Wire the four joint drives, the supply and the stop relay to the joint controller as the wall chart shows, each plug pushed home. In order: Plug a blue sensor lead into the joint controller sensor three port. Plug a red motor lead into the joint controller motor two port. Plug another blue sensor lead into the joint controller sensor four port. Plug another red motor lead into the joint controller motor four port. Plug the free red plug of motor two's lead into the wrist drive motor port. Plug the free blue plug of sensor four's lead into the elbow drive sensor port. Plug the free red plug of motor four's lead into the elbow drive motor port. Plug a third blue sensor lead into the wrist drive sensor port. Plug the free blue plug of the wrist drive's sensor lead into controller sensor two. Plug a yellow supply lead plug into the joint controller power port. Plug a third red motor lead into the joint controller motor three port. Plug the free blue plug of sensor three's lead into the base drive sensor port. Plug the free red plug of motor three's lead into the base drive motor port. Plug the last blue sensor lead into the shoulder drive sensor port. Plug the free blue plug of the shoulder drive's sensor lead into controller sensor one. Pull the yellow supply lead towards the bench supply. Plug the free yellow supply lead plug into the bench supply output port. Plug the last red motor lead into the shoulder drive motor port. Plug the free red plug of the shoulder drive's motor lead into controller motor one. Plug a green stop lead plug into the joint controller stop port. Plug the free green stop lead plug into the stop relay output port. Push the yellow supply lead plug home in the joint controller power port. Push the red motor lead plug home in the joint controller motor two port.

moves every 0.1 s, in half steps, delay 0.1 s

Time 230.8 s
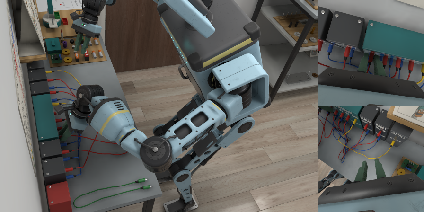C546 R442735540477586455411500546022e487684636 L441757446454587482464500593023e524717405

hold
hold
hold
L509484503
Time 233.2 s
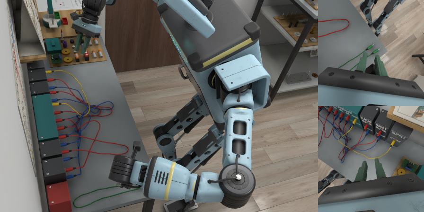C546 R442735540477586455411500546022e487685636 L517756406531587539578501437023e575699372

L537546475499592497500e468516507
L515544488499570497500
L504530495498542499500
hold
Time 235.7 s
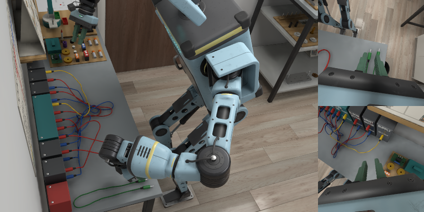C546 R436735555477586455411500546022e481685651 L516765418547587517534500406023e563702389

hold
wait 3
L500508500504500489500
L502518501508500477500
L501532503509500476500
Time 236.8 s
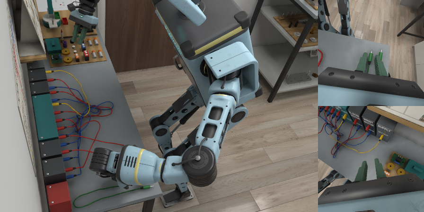C546 R436735556477586455411500546022e481685651 L517774418562575523534501406023e554709393

L500506500
hold
L500500500499500502477
hold
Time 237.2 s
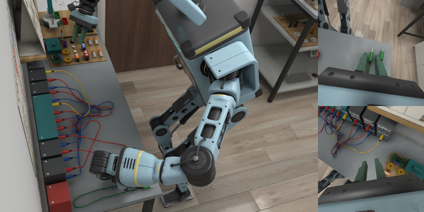C546 R436735556477586455411500546022e481685651 L517775419562575523534501406020e554710393

hold
hold
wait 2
L500482500500486500500
L500462500500468500500
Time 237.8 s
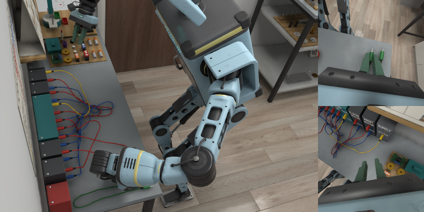C546 R436735556477586455411500546022e481685651 L517775419561575524535501406011e555709392

L496444505500452500500
L487434512502436501500e547468481
L464442536504424506500e544472484
L439456561505416508500e540482489
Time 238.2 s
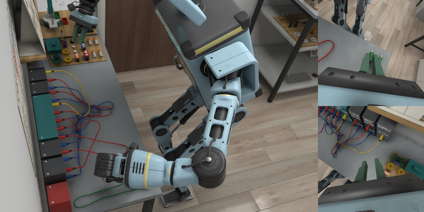C546 R436735556477586455411500546022e481685651 L514762421546576547570501429011e565703388

L421470578507412511500e534492493
L412478585505412515500e536494494
L409482586503414516500e529496496
L412482583498416516500e518492496
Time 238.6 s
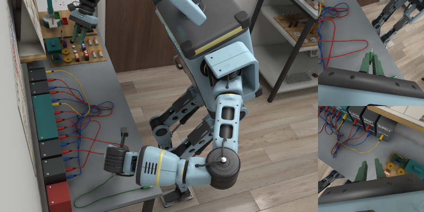C546 R436735556477586455411500546022e481684651 L497755438501576566599510486011e571702387

L429486568497430514500e505490498
L445490552498446512500e491496501
L451492546497454509500e480498501
L454494545497458509500e471504504
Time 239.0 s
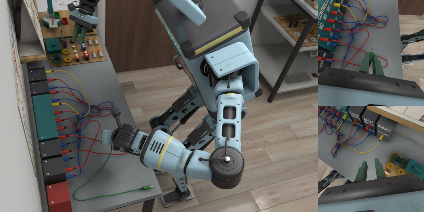C546 R436735556477586455411500546022e481685651 L482752451464575556592519534011e569700387

L455494543495458509500e462520510
L456494544495458507500e456540516
L456494544495458507500e447554523
L451494548493454508500e429570538
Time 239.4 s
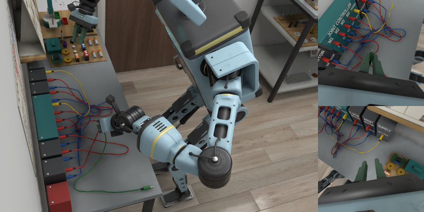C546 R436735556477586455411500546022e481684651 L474751460447574542578524557011e563705389

L438492558491442507500e396580564
L430490564488432509500e362558588
L429490566486430508500e347520606
L432490565486432508500e349498622
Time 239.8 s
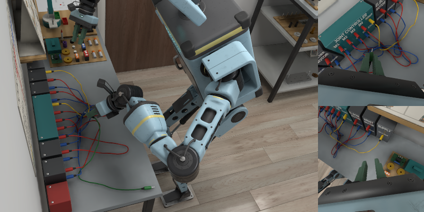C546 R436735555477586455411500546022e481684651 L459749474431572506541532585011e532720408

L434490563485432505500e359470636
L434490563486432503500e374458652
L438496558486438503500e409474652
L448512549489446502500e442498641
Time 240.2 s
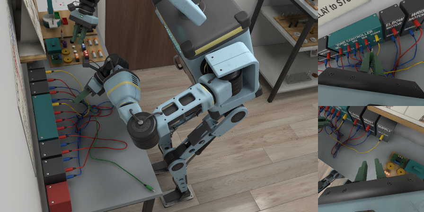C546 R436735556477586455411500546022e481685651 L444748488436569466494540591011e506714440

L457524537491456501500e467504620
L472538518494474498500
L485552499
L491558490500498500500
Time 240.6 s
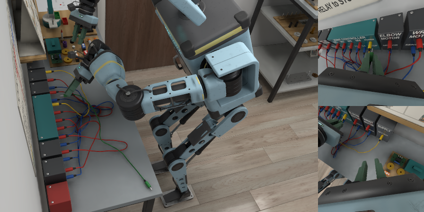C546 R436735556477586455411500546022e481685651 L436755494449567446471545584011e502717457

L491554488500498500500
L494546487498498499500
L497540484
L500530483
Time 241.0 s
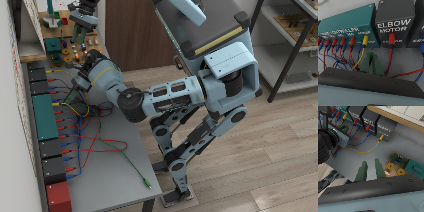C546 R436735556477586455411500546022e481685651 L435766492450567445469546583011e504722458

L499520485
L500510494
hold
hold
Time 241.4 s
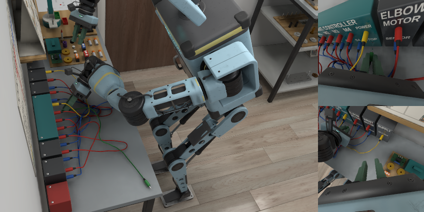C546 R436735556477586455411500546022e481685651 L435770490450567445469546583011e505723457

hold
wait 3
L491498495
L485498488500498500500
L484498490
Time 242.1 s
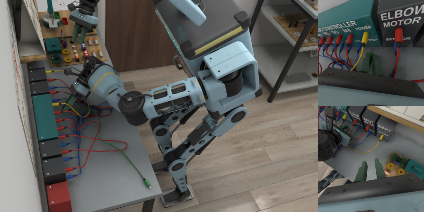C546 R436735556477586455411500546022e481685651 L433770488451567445469546583011e504722457

L484498492499498502500
L484498492
L485500495
L487498495e495490502
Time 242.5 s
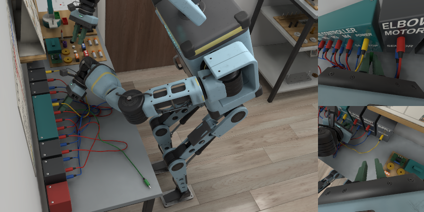C546 R436735556477586455411500546022e481685651 L430769487451567444468546583011e504722458

L486500493
L482500491
L480498491499502502500
L478498490
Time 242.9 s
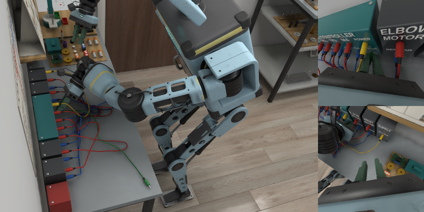C546 R437734556476586455411500546022e481685651 L428769486451567444468546583011e503720459

L476498489
L482498491
L482498491
hold
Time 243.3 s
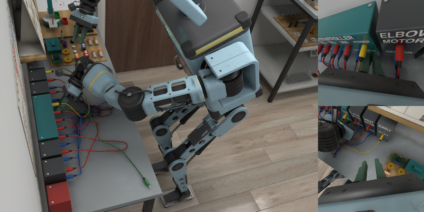C546 R437734556476586455411500546022e481685651 L427769486452567444468546583011e503720460

hold
L493498495
L504500499
L506500500
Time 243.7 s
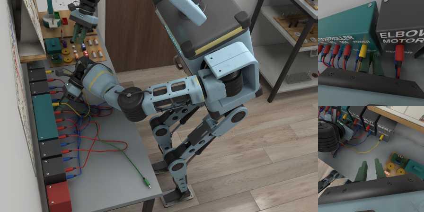C546 R436735556477586455411500546022e481685651 L427769486450567445468546583011e503721459

hold
L504500499500498500500
hold
hold
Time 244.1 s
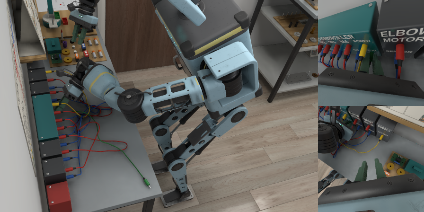C546 R436735556477586455411500546022e481685651 L427769486449566445468545583011e503721458

L503500499501498498510
L503500499501498498505
L501498498
hold
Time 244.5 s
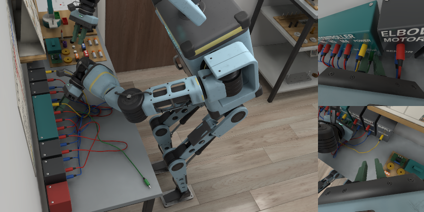C546 R436735556477586455411500546022e481685651 L427769486450567445468545583016e503721458

hold
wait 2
L504486512
L510470525
L517454534
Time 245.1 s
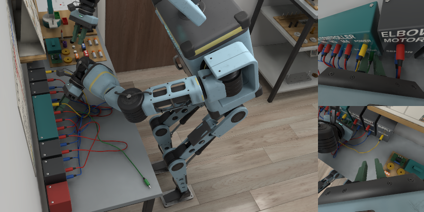C546 R436735555477586455411500546022e481685651 L428767488450567445468545583016e503720459

L522444538500500500507e490474511
L523436536e488470510
L525436524500496500500e490474505
L545448493504484499500
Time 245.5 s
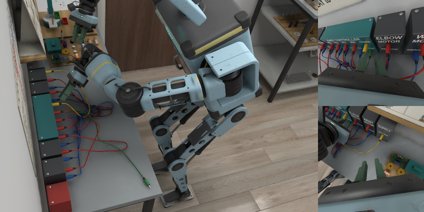C546 R436735556477586455411500546022e481685651 L433754495450567445468545583023e501714461

L565462462510472502500e498472452
L580484433514464503500e496434424
L586500414514458503500e501420415
L592508406514452503500e513430413
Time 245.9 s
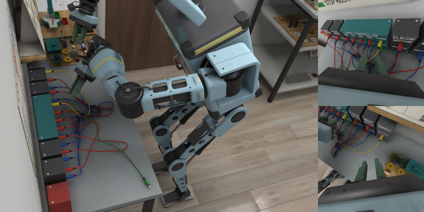C546 R436735556477586455411500546022e481685651 L447748486461570441450538578023e501703446

L594508406516452504500e527452410
L593508408515452505500e535458410
L592510406514452507500e540446414
L591512408514454507500e548434415
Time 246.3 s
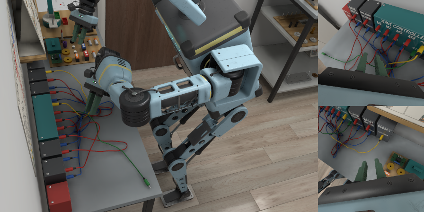C546 R436735555477586455411500546022e481684651 L468749466480576438424528559023e508692427

L593510408514454509500e554426422
L595510409513454511500e563424425
L595512409513454511500e578450420
L595510409513454511500e592480416
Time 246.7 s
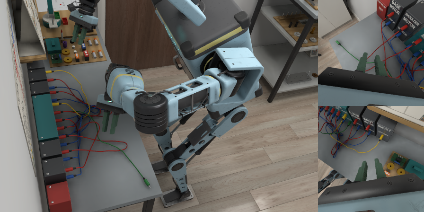C546 R436735556477586455411500546022e481684651 L488751446494581441407517533023e522678410

L595514409510454512500
L596514412509456512500
L590512416506456513500
L580530427504452512500
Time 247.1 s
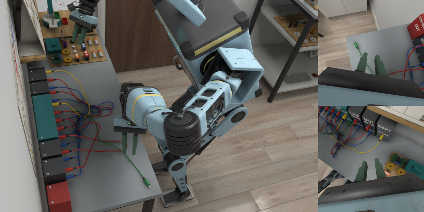C546 R436734555477586455411500546022e481685651 L509754426505585448400506501023e547680393

L567546439503448510500
L541552464500456506500
L514546486499468504500
L501528496500482500500
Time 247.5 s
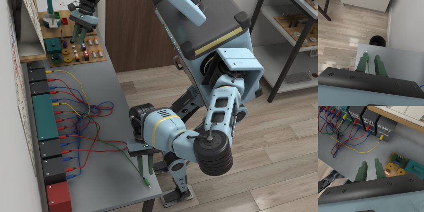C546 R436735555477586455411500546022e481685651 L520763416517587453406500466023e558687388

L500508500
hold
hold
hold
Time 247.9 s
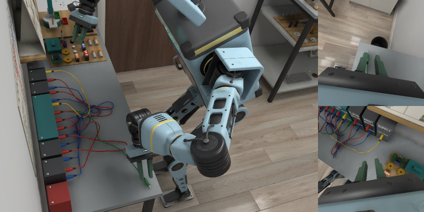C546 R436735556477586455411500546022e481685651 L520765416519587454408500462023e558688389

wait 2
L504516506499498502500
L507530509499494502500
L506538506
L501538503500498500500
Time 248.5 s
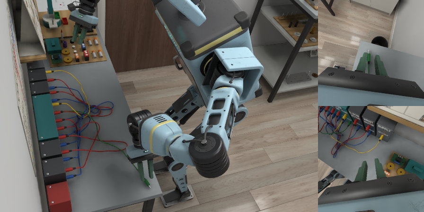C546 R436735556477586455411500546022e481685651 L521770417520587454409500459023e556691389

L501530503
L500522500
L500512500
hold
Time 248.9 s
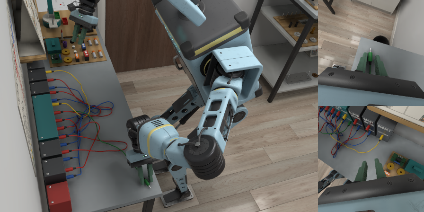C546 R436735556477586455411500546022e481685651 L521776417520587454409500459023e554693390

hold
L500500500500500500477
hold
hold
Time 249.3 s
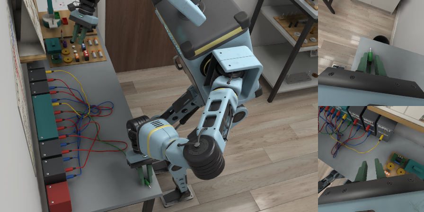C546 R436735556477586455411500546022e481685651 L521776417520587454409500459012e554693390

hold
hold
hold
L500482500500508500500
L500462500500516500500
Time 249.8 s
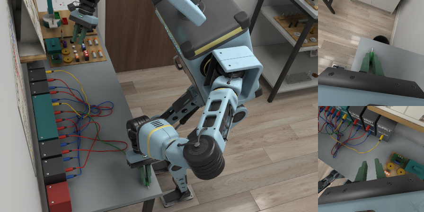C546 R436735556477586455411500546022e481685651 L521775417520587454409500459011e555693389

L496446499500524500500
L489434496501534498500
L461432486501550498500
L430438475499566497500
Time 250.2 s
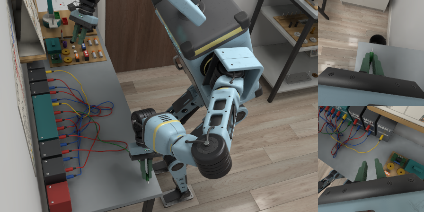C546 R436735556477586455411500546022e481685651 L519763416509587451402500482011e561687388

L407450468498574499500e518468498
L394460464500580500500e522472497
L391472460501584498500e524484498
L389482460498584499500e520492497
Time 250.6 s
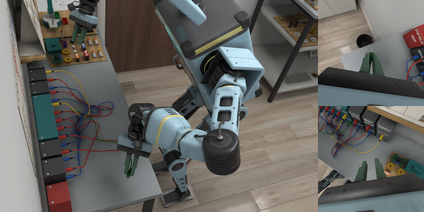C546 R436735556477586455411500546022e481685651 L498752409480586454408500539011e566681387

L389492460499584502500e511494498
L398508465500580500500
L417532470500566500500
L444554479499546502500
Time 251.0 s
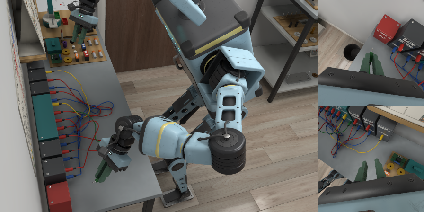C546 R436735556477586455411500546022e481684651 L475752401457586472446500584011e566681387

L468566488499528502500
L487568495500514500500
L496560501502508501500e484516503
L497544501502506501500
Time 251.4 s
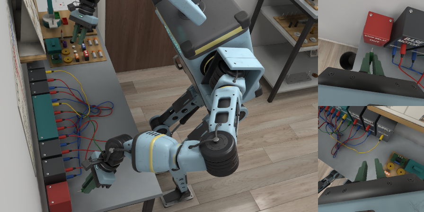C546 R436735556477586455411500546022e481684651 L469766399451585481463500593011e561686388

L500526500
hold
hold
hold
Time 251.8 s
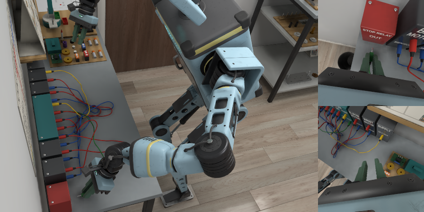C546 R436735556477586455411500546022e481684651 L469770399451585482465499594011e560687388

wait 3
L491496495499502496500
L482492491503502492500
L479494492503502492500e483502505
L479496494501502496500e486510503
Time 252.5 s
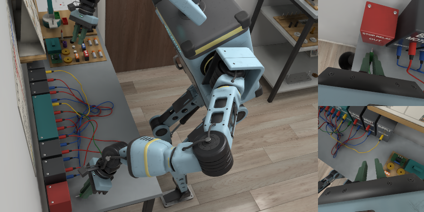C546 R436735556477586455411500546022e481684651 L466769398454587484466500594011e557686389

L483498494
L485498495
L485498495
L485500495
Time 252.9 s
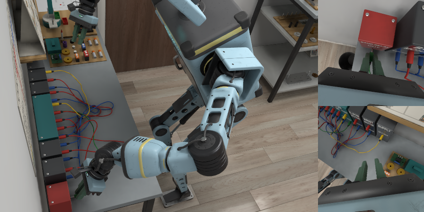C546 R436735556477586455411500546022e481685651 L463769397455588484467500594011e555687389

L484498492
L482498491
L480498491499500504500
L476496491
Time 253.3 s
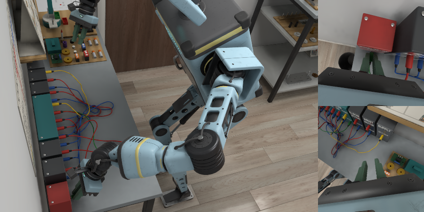C546 R437734556476586455411500546022e481685651 L461769396456588485467500594011e553687390

hold
hold
hold
L495496496
L504498501499500504500
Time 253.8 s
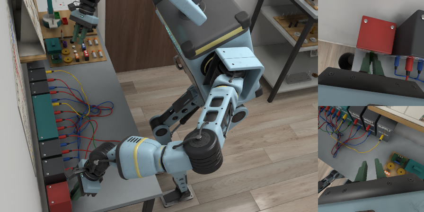C546 R437734556476586455411500546022e481685651 L460769396456588485467500594011e552688390

L504498501
hold
hold
hold
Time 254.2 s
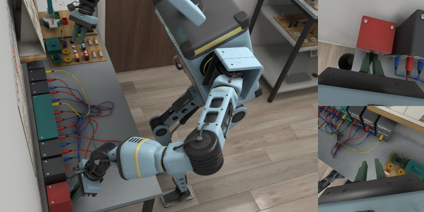C546 R436735556477586455411500546022e481685651 L460769395454588484467500594011e553688390

hold
L502498501500500500512
L500498500
hold
L500500500
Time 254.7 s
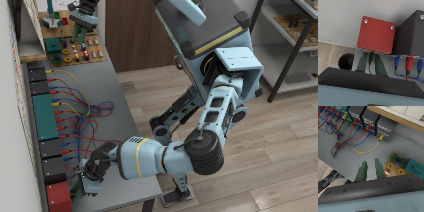C546 R436735556477586455411500546022e481685651 L460769395454588484467500594023e553688390

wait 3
L509480503
L521460508
L528440510e538470490
L534432512
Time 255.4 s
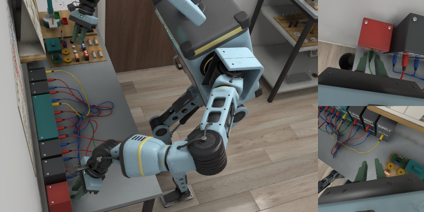C546 R436735555477586455411500546022e481684651 L463763397454587484467500594023e558684389

L537426522501506498500
L541430534501516498500
L542438560502538501500
L544448584502558501500
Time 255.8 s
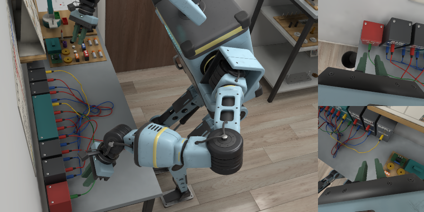C546 R436735556477586455411500546022e481684651 L472747403453587488476500597023e570680387

L544456595502566501500
L542462596502566501500e534494500
L535470579502556501500e521492501
L526478558502542501500
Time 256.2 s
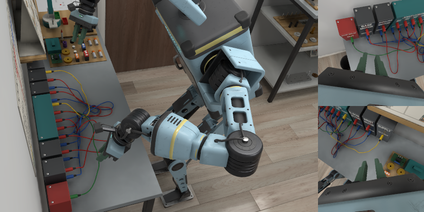C546 R436735556477586455411500546022e481684651 L481737423451587511523500597023e578679386

L512488530502522501500
L503496510500508500500
hold
hold
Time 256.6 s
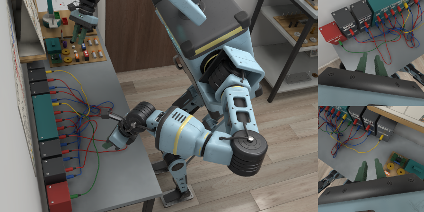C546 R436735556477586455411500546022e481684651 L484735428453586518537500593023e579679386

R500504470500510500500
R499508438500520500500
R497510409500526500500
R497512392500532500500
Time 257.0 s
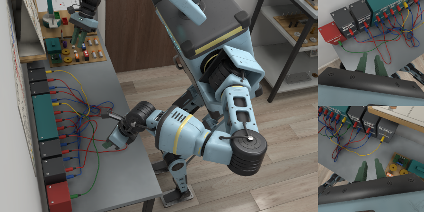C546 R436736547472586458416500555022e472684641 L484735428453587518537500593023e579679386

R499514387500534500500e422490382
R499514387500536500500e431488373
R498512389500536500500
R499512387498536499500
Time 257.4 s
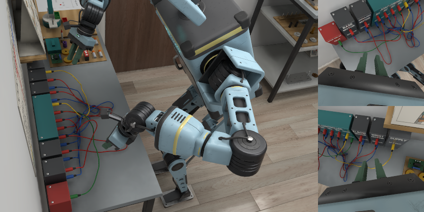C546 R436739522462587467434499575022e457682613 L484735428453587518537500593023e579679386

R499514387498536499500e470504359
R496516388500534500500
R493524397500532500500
R490534416500526500500
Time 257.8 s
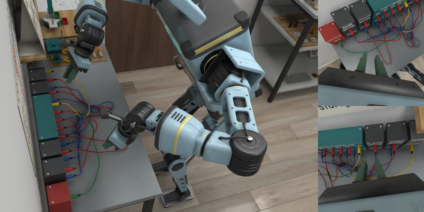C546 R435742497455587478456500590022e453685582 L484735428453587518537500593023e579679386

R487538448500516500500
R487538478
R489524494
L500500500
